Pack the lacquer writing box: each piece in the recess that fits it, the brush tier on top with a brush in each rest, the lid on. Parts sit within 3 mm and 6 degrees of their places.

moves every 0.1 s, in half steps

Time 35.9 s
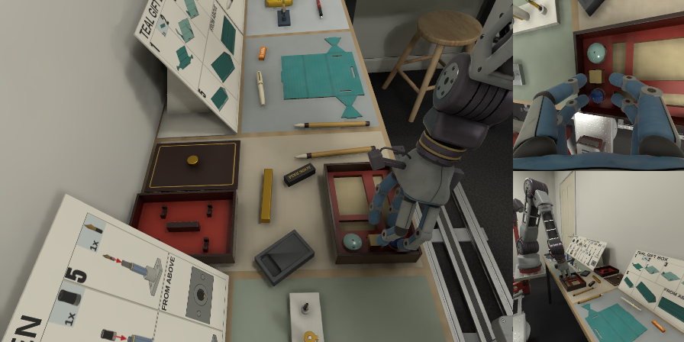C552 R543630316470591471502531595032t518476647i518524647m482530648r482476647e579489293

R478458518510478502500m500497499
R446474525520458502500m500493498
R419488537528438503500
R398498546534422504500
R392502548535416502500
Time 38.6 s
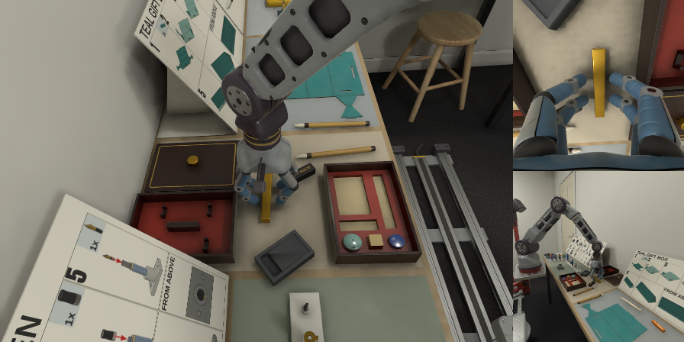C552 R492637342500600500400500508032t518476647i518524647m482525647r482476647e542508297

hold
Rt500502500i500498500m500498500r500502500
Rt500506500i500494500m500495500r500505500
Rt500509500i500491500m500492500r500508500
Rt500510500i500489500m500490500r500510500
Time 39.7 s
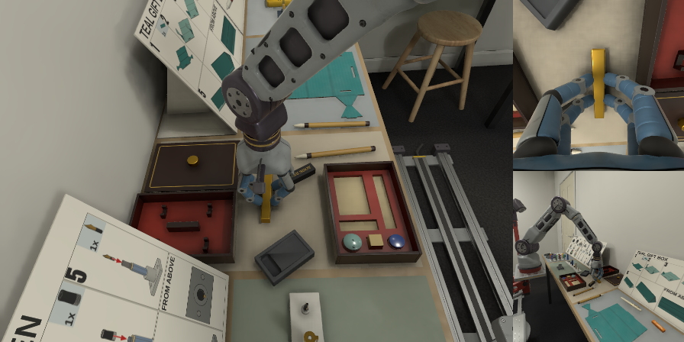C552 R492638342500600500400500508012t518487646i518515647m482514646r482487646e542508298

R500498500t500526486i500463478m500465479r500534480
Rt500526486i500462477r500535480
Rt500526485i500461476m500464478r500535479
hold
R500496503
hold
Rt500527485i500461475m500463477r500536478
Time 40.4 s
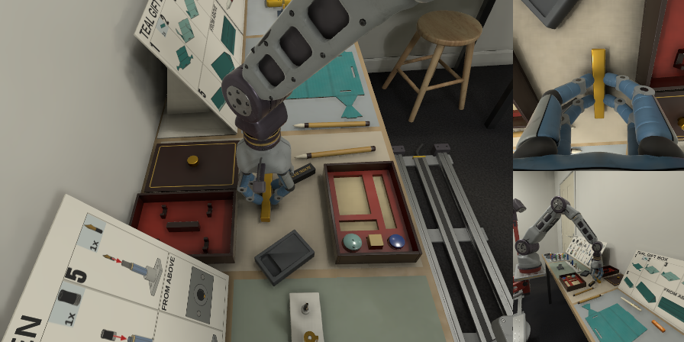C552 R492637342500600500400500508011t519487646i518515647m482514646r482487646e542508298

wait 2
R500470500502500499500
R506444501
R529432497501500494500
R557446495501498489500
R590466487502496483500
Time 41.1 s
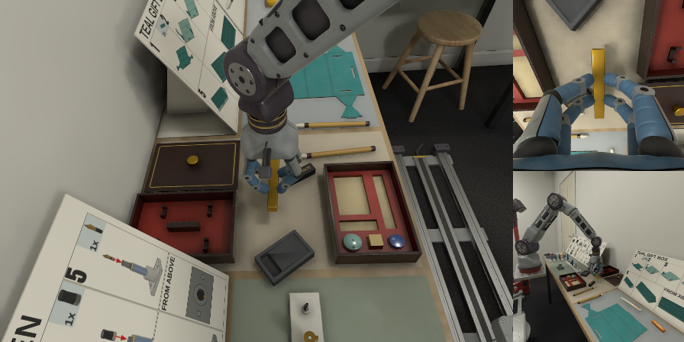C552 R498627342504600501400504508011t519487646i518515647m482514646r482487646e548501293

R614484483501496479500
R629496481501496476500
R631498482503496475500
R630500483503496475500
R626502484501496476500
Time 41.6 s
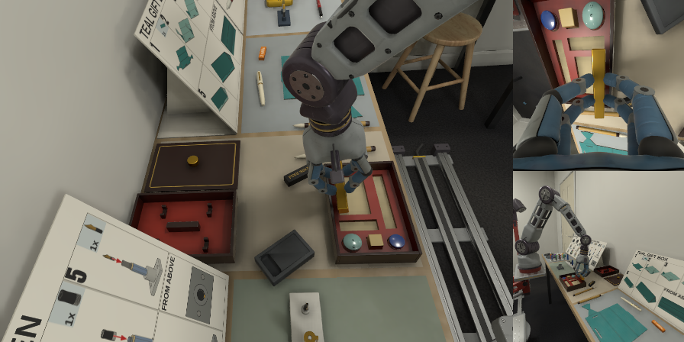C552 R529625337522597503403522504011t519487646i518515647m482514646r482487646e558494289

R604506486499496480500
R577512487500498484500
R542526492
R517534496
R503526500
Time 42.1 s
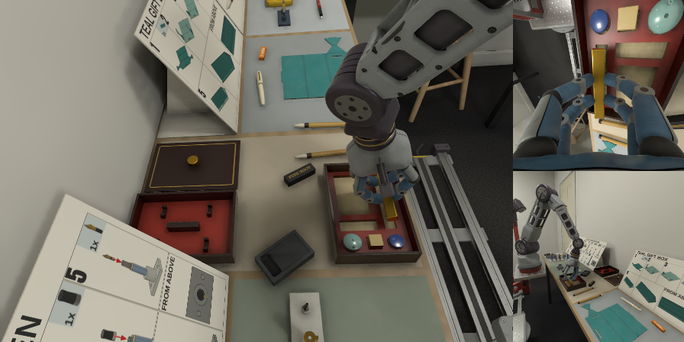C552 R546630335532595503405532503011t519487646i518515647m482514646r482487646e561493291

hold
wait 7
R500500500
hold
hold
hold
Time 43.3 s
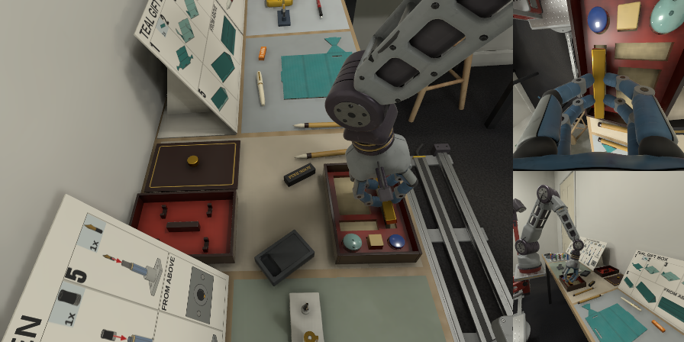C552 R546631335532595503405532503011t519487646i518515647m482514646r482487646e560494292

R501504502497498500500
R504508502494498499500
R502510499494500499500
R501508494
R498506494
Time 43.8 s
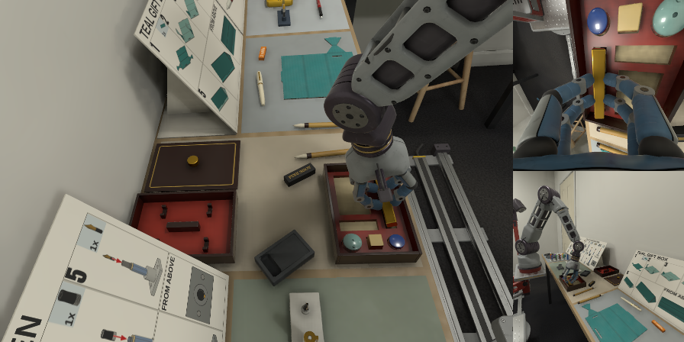C552 R546633334533595501405533501011t519487646i518515647m482514646r482487646e559495293

R499504496497500500500
R497504500494500499500
R498506501493500501500t500520490i500469484m500471484r500528486
Rt500507497i500489496m500489496r500510496
R500500500497500500500t500499500i500500501m500500501r500501500
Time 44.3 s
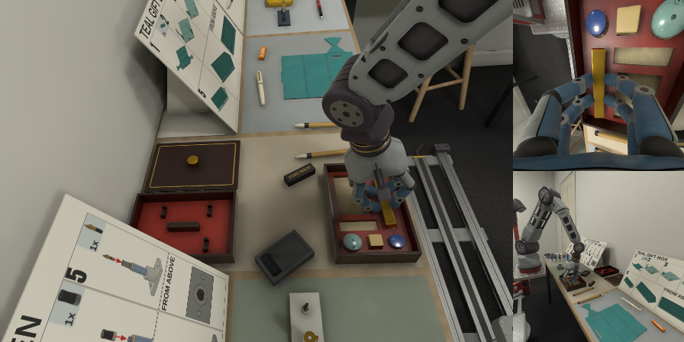C552 R546635334532595497405532500013t519486646i518515647m482515646r482486646e559497295

R499500498i500501500m500501500r500500499
hold
Rt500500499i500500499m500501499r500500499
Rt500498499i500502499m500503499r500498499
Rt500494500i500506500m500506500r500495500
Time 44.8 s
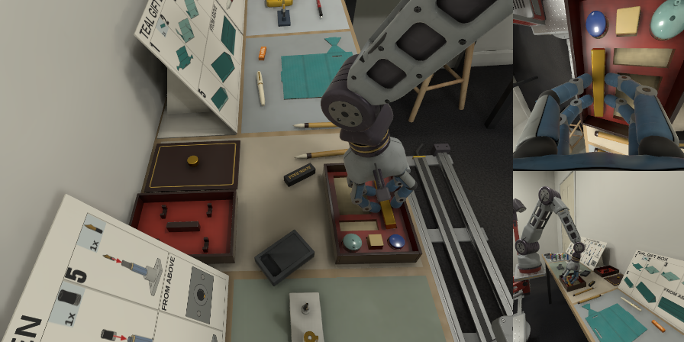C552 R546635334533594497405533500019t519483646i518518647m482517646r482483646e558497295

Rt500494500r500494500
Rt500495500i500503500
Rt500499500i500502500r500499501
Rm500503501
R498500501m500504501
R497500500
R497498500
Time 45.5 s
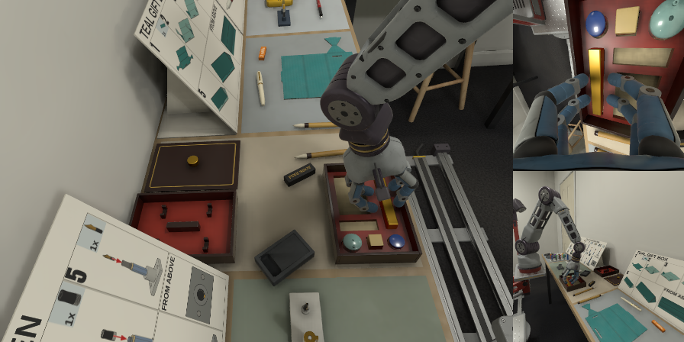C552 R545634334533594497405533500027t519478646i518521646m482520646r482479647e558497295

Rm500504501
hold
Rm500503501
hold
Rm500502501
R499496498
R499484496
R501476479508500501500t500503500i500497500m500497500r500504500
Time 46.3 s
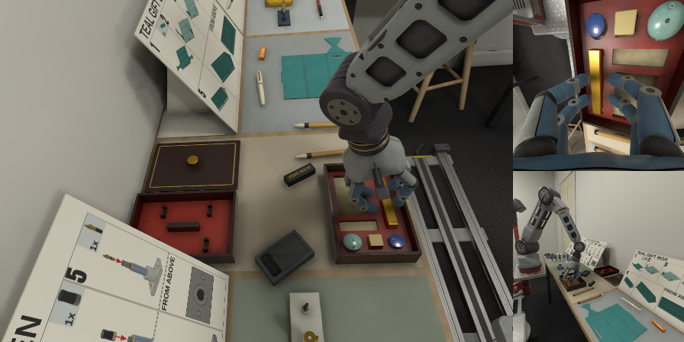C552 R545633334533594497405533500027t519478646i518522646m482523647r482479647e559496294

R505474455521500501500t500504500i500495500m500494499r500506499
R508480437533500499500t500504500m500494499r500506499
R511488434537500498500t500504500i500495500m500494500r500505500
R510502448530500499500t500504500i500495500m500495500r500504500
R506514472516500500500t500504500i500495500m500495500r500504500
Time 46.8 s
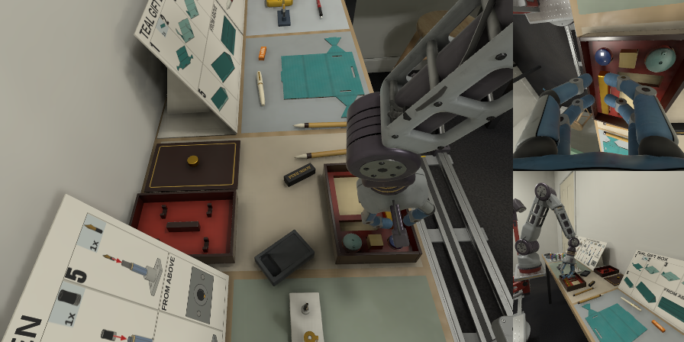C552 R547629321533592519406532508015t519485646i518515647m482516647r482486646e561489279

R502518493t500504500i500495500m500495500r500504500
R500514503t500504500i500496500m500495500r500503500
R499508506t500502500i500496499m500496499r500504499
R501504507t500511495i500483492m500483492r500517492
R502500509t500501500i500499500m500499500r500501500
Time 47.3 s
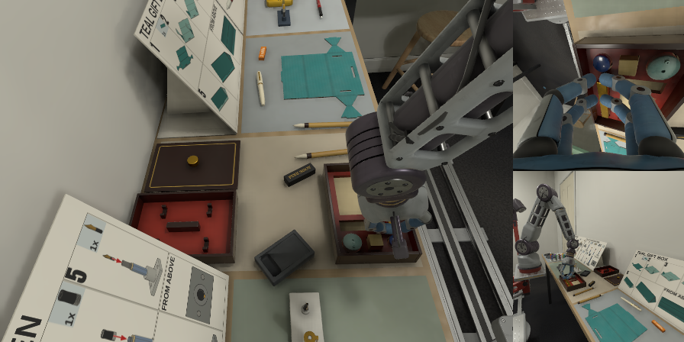C552 R547632321533592521406532508000t519491645i518506645m482507645r482494645e559490280

R499500508t500505498i500492497m500492497r500507497
R498500507t500497502i500505502m500503502r500496502
Rt500501500i500498500m500497499r500503499
R501500502t500499501i500504502m500503501r500497502
Rr500498501
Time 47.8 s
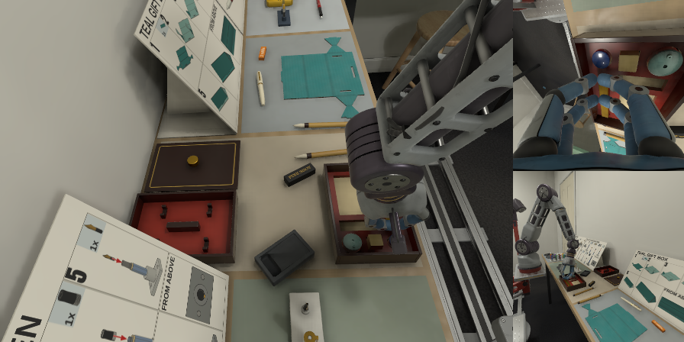C552 R547632323533592521406532508000t519491646i518506645m482507646r482493645e559490281

hold
hold
R493478495
R488456494501502502500
R478450505502510506500
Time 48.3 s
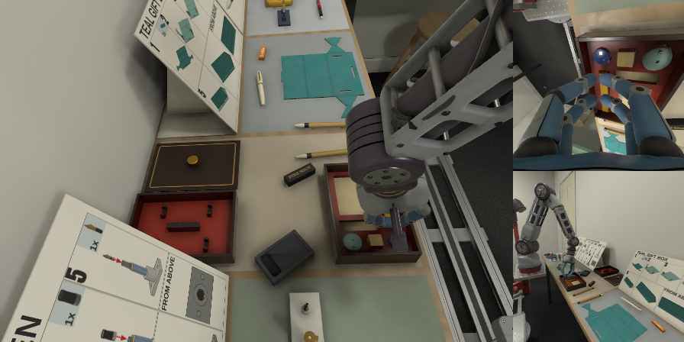C552 R546628322533592521405531509002t519491646i518509647m482509646r482491647e562488278

R468462523502522512500t500498500i500502500m500502500r500498500
R442478549502542522500t500494500i500506500m500505500r500494500
R418490571502560532500t500491500i500509500m500509500r500491500
R404500582500572536500t500490500i500511500m500511500r500489500
R403500583499576534500t500490500i500511500m500511500r500489500
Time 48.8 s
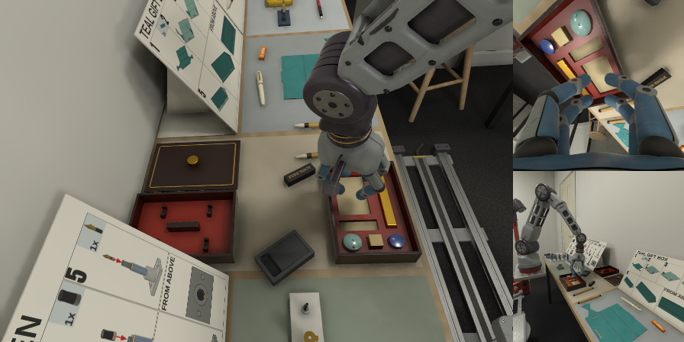C552 R528623336518598511415510551022t519480646i518519647m482519646r482481647e561490283

R403500583495578532500i500508500
R409500581494574531500
R425508566492560525500
R445518547494544518500
R470534524498524510500
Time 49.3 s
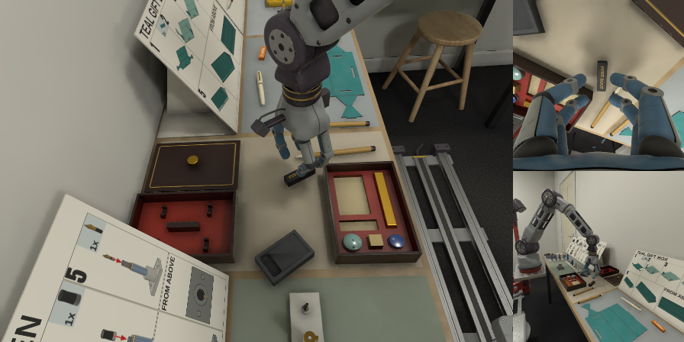C552 R509625352501600500451501587034t519475646i518525647m482525646r482475647e555500297

R488542507
R496532498
hold
R502500499500500500500
hold
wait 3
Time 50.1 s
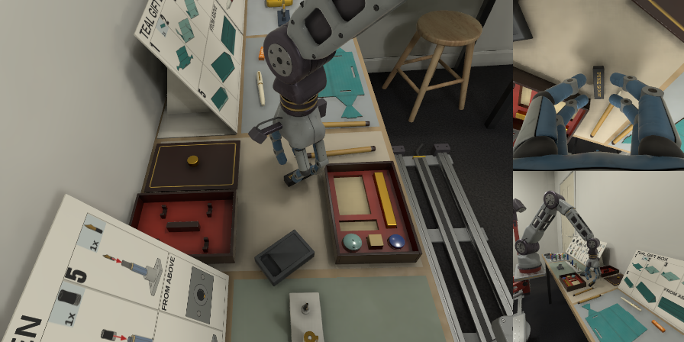C552 R508630352501600500452500588034t519475646i518525647m482525646r482475647e552502300

R500520500498500501500
R500538500
R500544500
R499530498
R499516498
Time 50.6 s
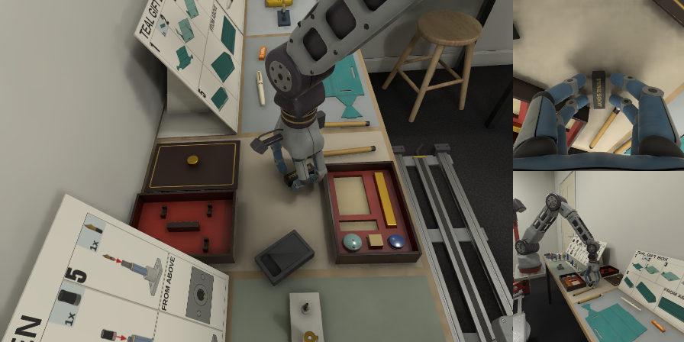C552 R508637352500600500452500588034t519475646i518525647m482525646r482475647e550506303

hold
R500500500
Rt500501500i500498500m500499500r500502500
Rt500505500i500495500m500496500r500505500
Rt500508500i500491500m500492500r500508500
Rt500510500i500489500m500490500r500510500
Rt500503499i500494498m500495499r500506498
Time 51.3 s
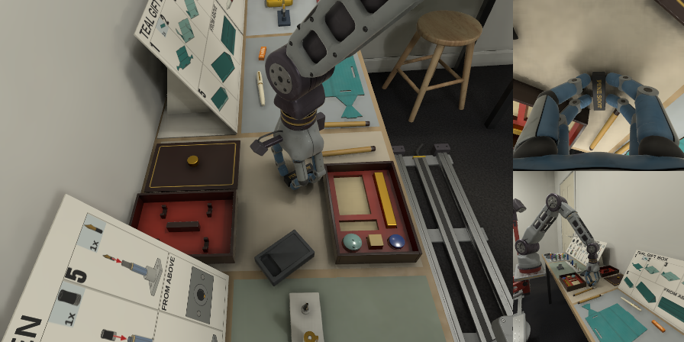C552 R508638352500600500452500588019t519483647i518517647m482518646r482482647e550506303

Rt500513494i500480491m500481492r500520491
Rt500525487i500465479m500466480r500535480
Rt500532481i500457471m500457471r500543471
Rt500531482m500458472r500542472
Rr500541473
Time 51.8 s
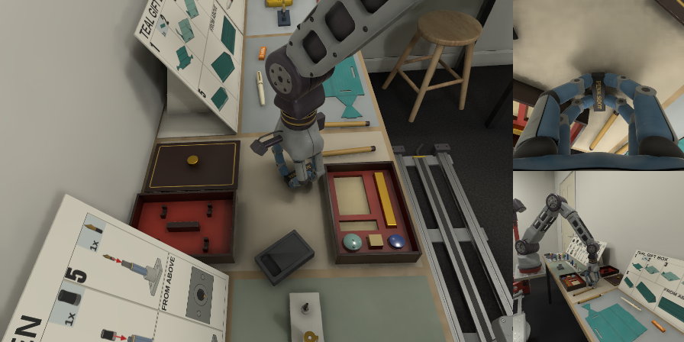C552 R508638352500600500452500588013t519486645i518515645m482515645r482486645e550506303

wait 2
R500472500
R500444497500502500500
R513426484496510498500
R531436465487520497500
R555458438478534492500
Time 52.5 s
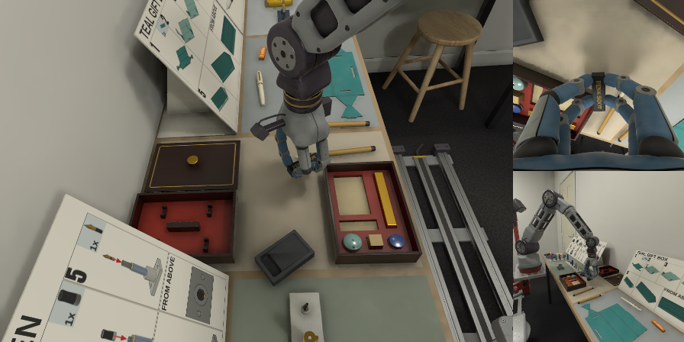C552 R510626349501600496458504591013t519486645i518515645m482515645r482486645e555500297

R573482418470546488500
R583498405466552484500
R581500406467552481500
R563514421473542483500
R544530446482528487500
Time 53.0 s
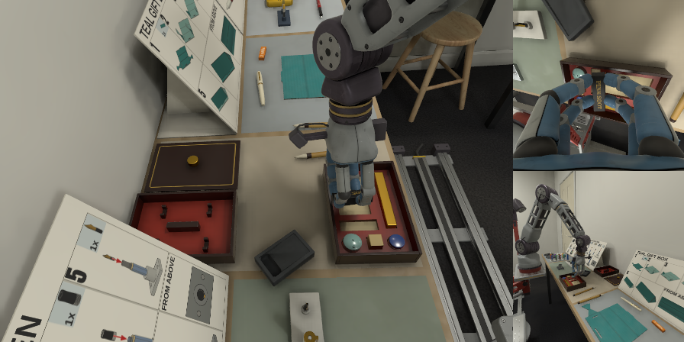C552 R528624327506595471499530596013t519486645i518515645m482515645r482486645e563494294

R523544471489514493500
R510544490
R502530499
hold
hold
